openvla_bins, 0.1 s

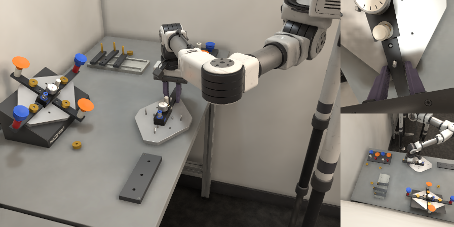R 7 -53 1302, 1 83 56, -96 -15 24, 29. Base. Camera 1573, -1 -83 -56

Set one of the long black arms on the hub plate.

128 128 128 128 128 128 77 128 128 128
